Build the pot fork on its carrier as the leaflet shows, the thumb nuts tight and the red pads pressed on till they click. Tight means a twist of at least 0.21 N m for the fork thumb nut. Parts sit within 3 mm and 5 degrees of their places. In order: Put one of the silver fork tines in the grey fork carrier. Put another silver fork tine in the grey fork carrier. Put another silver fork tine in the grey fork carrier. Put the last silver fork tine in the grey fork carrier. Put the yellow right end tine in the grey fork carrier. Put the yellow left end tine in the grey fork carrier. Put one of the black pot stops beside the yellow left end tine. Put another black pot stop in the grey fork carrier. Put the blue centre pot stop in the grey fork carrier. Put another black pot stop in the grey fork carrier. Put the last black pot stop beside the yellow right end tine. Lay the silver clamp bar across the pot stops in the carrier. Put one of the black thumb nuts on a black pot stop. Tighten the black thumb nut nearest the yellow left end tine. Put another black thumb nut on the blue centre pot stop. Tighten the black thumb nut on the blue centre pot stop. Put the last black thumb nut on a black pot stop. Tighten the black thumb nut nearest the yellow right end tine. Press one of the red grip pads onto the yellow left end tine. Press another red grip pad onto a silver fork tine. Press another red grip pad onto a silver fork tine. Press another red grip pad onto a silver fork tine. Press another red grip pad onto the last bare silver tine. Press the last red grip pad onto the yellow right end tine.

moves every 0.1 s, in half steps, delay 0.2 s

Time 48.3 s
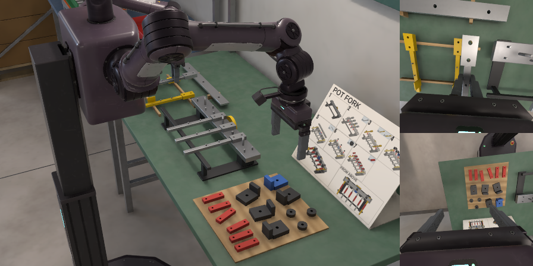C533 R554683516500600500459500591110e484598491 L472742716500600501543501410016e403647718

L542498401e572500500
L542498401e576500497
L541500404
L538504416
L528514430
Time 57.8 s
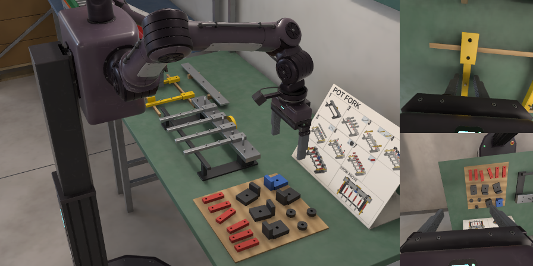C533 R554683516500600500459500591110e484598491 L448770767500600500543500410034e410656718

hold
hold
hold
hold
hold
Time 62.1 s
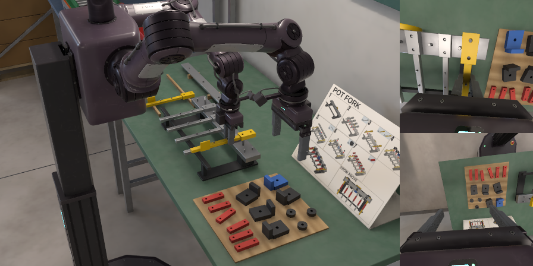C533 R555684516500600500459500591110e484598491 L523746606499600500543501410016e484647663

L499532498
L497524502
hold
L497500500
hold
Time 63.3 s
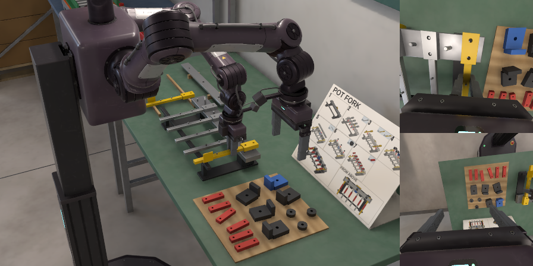C533 R555683516500600500459500591110e484598491 L523752605500600500543500410016e484651660

hold
hold
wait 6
L496502501
L496510501
L496516501500500497500
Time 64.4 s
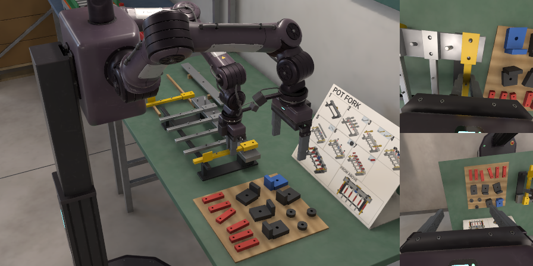C533 R555683516500600500459500591110e484598491 L523752606500600500543500410016e484651661

L497514502
L497512502
L498508501
hold
hold
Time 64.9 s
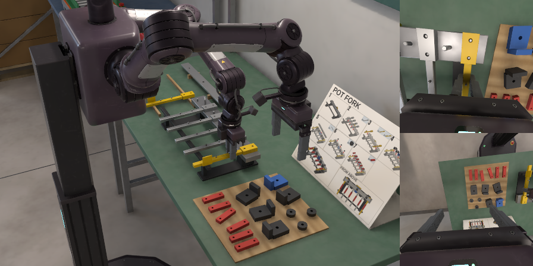C533 R554683516500600500459500591110e484598491 L523756606501600500543500410016e484653660

hold
L498502501
L498500501500500500515
hold
hold
L496500501
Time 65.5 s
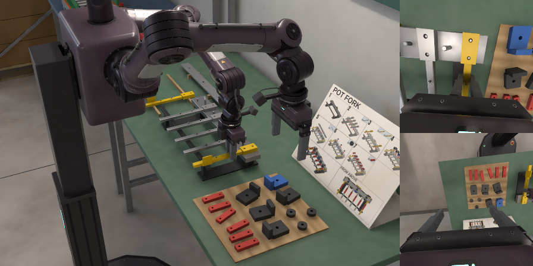C533 R554683516500600500459500591110e484598491 L523756606501600500543500409016e484653660

hold
hold
hold
hold
L498490501
L497478502
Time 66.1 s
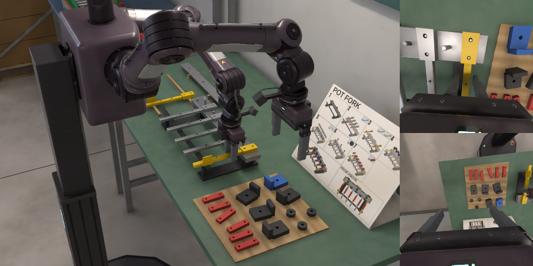C533 R554683516500600500459500591110e484598491 L523756606500600500543500409031e484654660

L495466506
L491460514500500500503
L481470536
L471486558
L460496578
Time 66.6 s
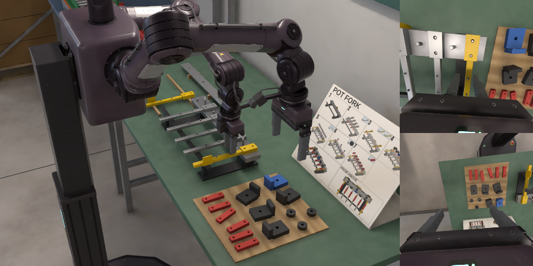C533 R555683516500600500459500591110e484598491 L521748609501600500542500409031e483649666

L455498592
L453498598
L451500597e450484581
L451500597e446486571
L451498597e440484568
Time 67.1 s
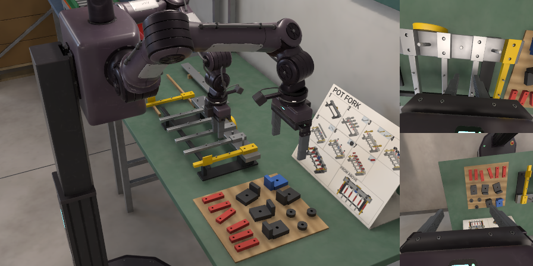C533 R554683516500600500459500591110e484598491 L510748634501600500543500410034e471646689

L453498598
L453500598
L450502598
L451500600
L453498598
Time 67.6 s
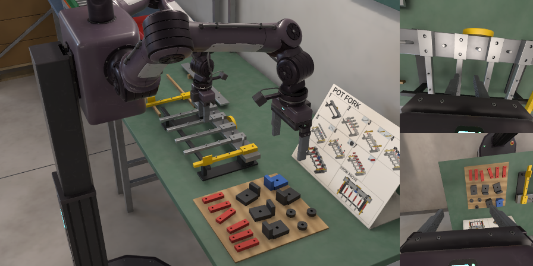C533 R554683516500600500459500591110e484598491 L495748664501600500542500409034e451642707

L451498597
L451500597e415508529
L453500598e412512524
L453500598
L453498598498498501500e419512511
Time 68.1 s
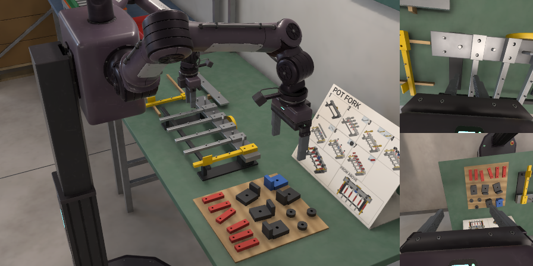C533 R554683516500600500459500591110e484598491 L483748691501600500542500409034e425643717

L451500597e427516506
L451500597501500502500
L453498596
L457500590
L463510576
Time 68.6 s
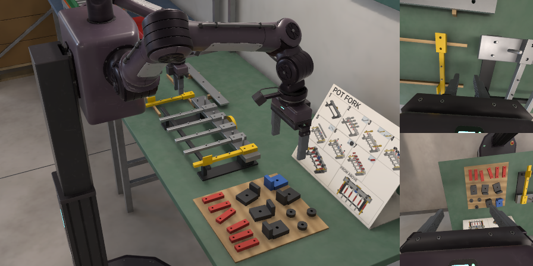C533 R554683516500600500459500591110e484598491 L471748715500600499543500410034e405646719

L472522557
L483534535
L491540514
L497530502
L499514498
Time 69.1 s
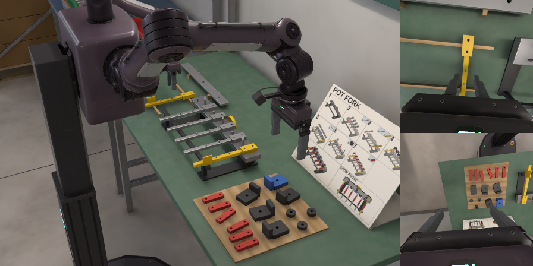C533 R554683516500600500459500591110e484598491 L465756729499600499543500410034e402648718

L499504498
hold
hold
hold
L499498498
hold
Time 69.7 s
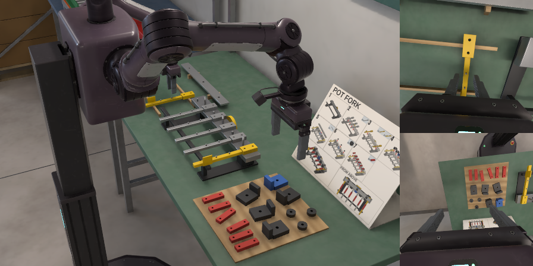C533 R554683516500600500459500591110e484598491 L465758729500600500543500410034e403648718

L499498496
hold
hold
L499498498
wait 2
L500504500
L500510503
L500524503502500499500
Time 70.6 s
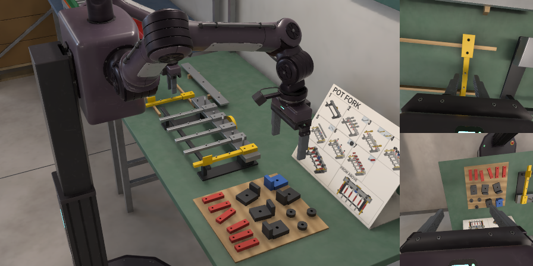C533 R554683516500600500459500591110e484598491 L465758729500600500543500410034e403648718

L500538503
L498546501
L500542500
L500528500
L497514500
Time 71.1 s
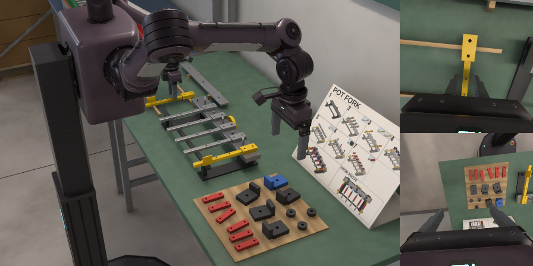C533 R554683516500600500459500591110e484598491 L465767729500600500543500410034e408651719

hold
L499500498
hold
L499498498499502498466
hold
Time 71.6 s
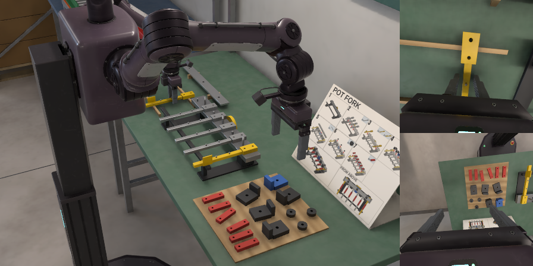C533 R554683516500600500459500591110e484598491 L465770729500600500543500410034e409652719

L499498498500500500500
hold
hold
hold
hold
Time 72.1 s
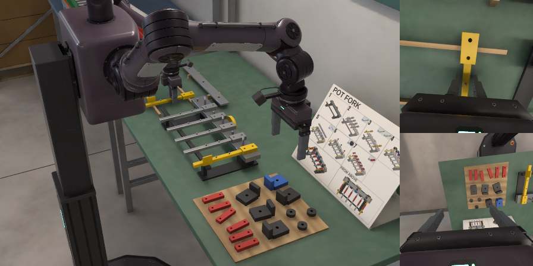C533 R554683516500600500459500591110e484598491 L465770729500600500542500409016e409652719

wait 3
L499492498
L501482492
L510458476
L517436455
L528424430
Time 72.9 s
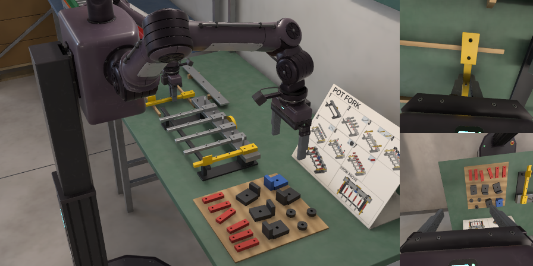C533 R554683516500600500459500591110e484598491 L467764726501600500542500409016e407651719

L536428413
L540448405
L539472407
L533490422
L524500441e550498498
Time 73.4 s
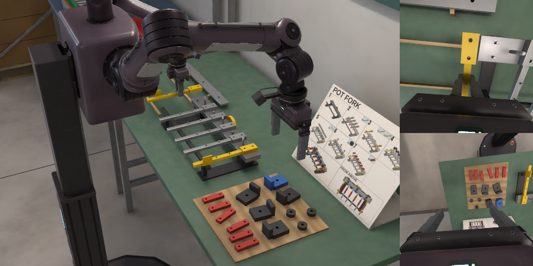C533 R554683516500600500459500591110e484598491 L476750705500600500542500409016e412648719

L511506465
L502508486
L498506497500498500500
hold
hold
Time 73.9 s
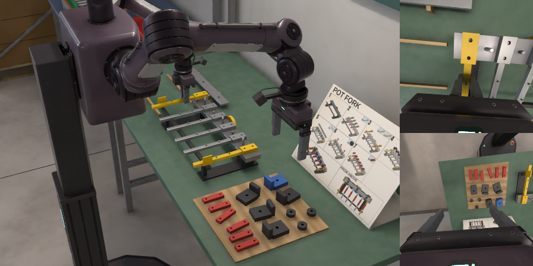C533 R554683516500600500459500591110e484598491 L480752696500600500543500410016e419648719

hold
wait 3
L496498501
hold
hold
hold
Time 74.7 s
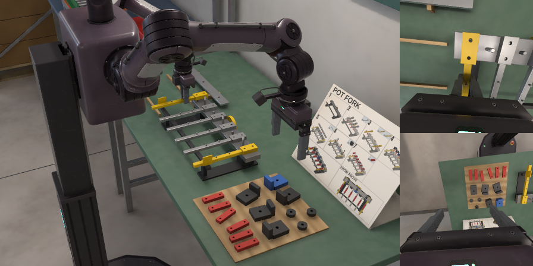C533 R554683516500600500459500591110e484598491 L480752696500600500543500410016e418648719

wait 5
L500498500
L501498502498502501500
L500500500
L500502500
L500508500
L499514498
L497516500
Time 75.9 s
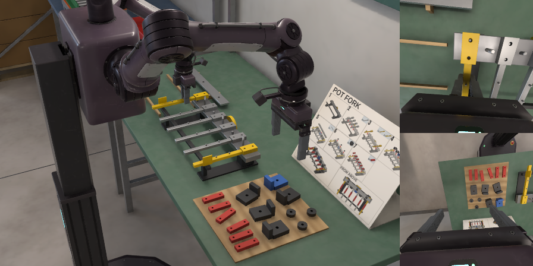C533 R554683516500600500459500591110e484598491 L481753696499600500542500409016e420649718

L497512500
L497506500
hold
L497504500
hold
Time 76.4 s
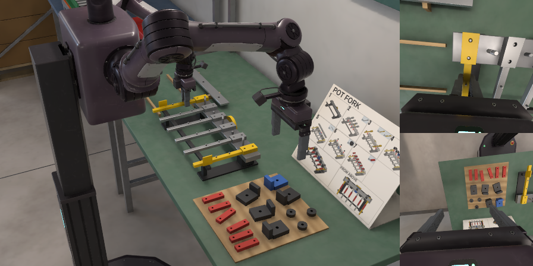C533 R554683516500600500459500591110e484598491 L481756696500600500542500409016e420650718

hold
L497504500500500500515
hold
hold
hold
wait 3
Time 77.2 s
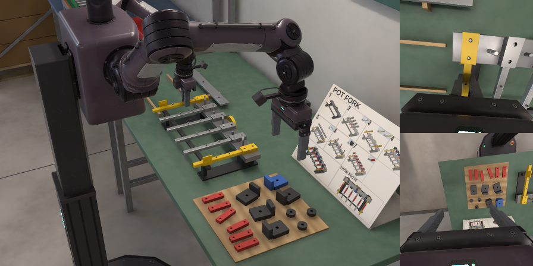C533 R554683516500600500459500591110e484598491 L481757696500600500542500409029e421650718

hold
hold
hold
hold
L500492500
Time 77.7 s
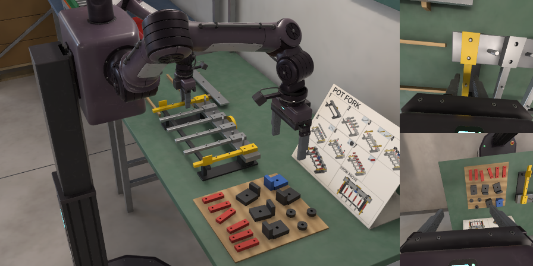C533 R554683516500600500459500591110e484598491 L481757696500600500542500409031e421650718

L498482501
L494460505
L488438514
L479428535
L469432552
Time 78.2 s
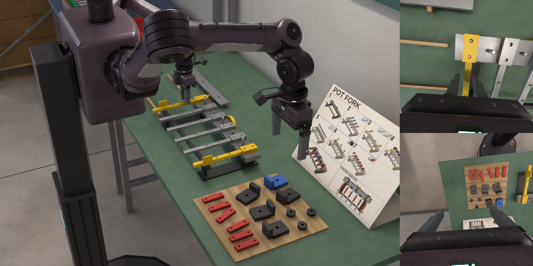C533 R555683516500600500459500591110e484598491 L480746699500600500542500409031e416647719

L467450556
L470472551500500500500
L480490534
L491498514
hold
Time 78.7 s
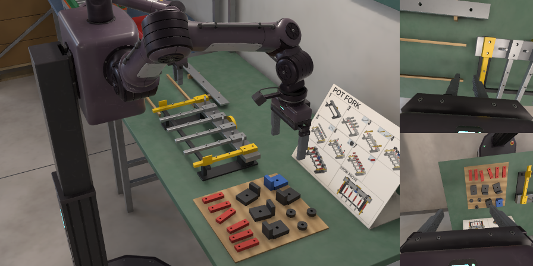C533 R554683516500600500459500591110e484598491 L473737711500600500542500409031e403645718

L497498500
hold
hold
L497500500 B500501500
B501508503
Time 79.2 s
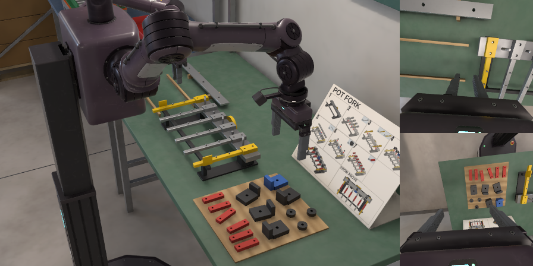C533 R554683516500600500459500591110e484598491 L472737711500600500542500409031e403646718

B502520508
B504533513
B505544517
B506550520
B506552521
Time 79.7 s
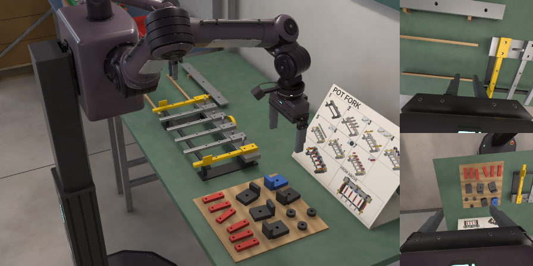C533 R553684533500600501456499590110e483598506 L464737725500600500546500411031e394646730

B506549519
B505542516
B503531512
B502518508
hold
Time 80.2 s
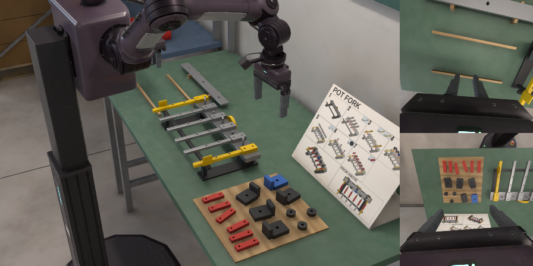C533 R547683569500600500450500586110e480598534 L445737754500600499552499414031e376646752

hold
hold
hold
hold
hold
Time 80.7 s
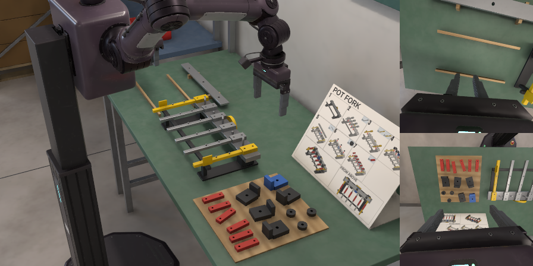C533 R548684567500600500449499586110e480598536 L446737753500600500552500414031e375646753

hold
hold
hold
hold
R498500497
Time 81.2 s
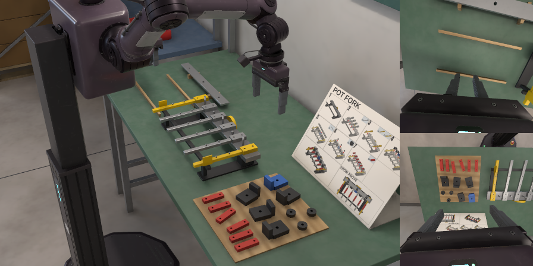C533 R548683569500600500449500586110e480598536 L445737754500600500552500415031e375646753

R498500494500502500500
R498500487502504499500
R496502478503506498500
R495506469502508496500
R495510462502508496500
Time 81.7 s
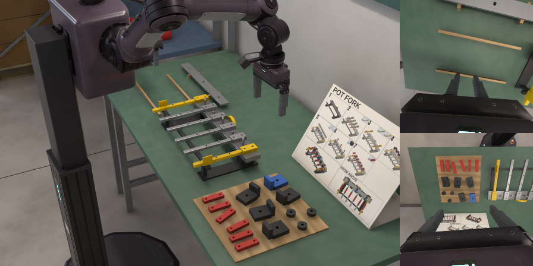C533 R548684566501600501452499588110e479599534 L445737754500600500552500415031e375646753

R495516459503510498500
R492520459506512498500e489526471
R491526457506512498500e485534466
R487532458506510498500e487538468
R484540460504510499500e487540468
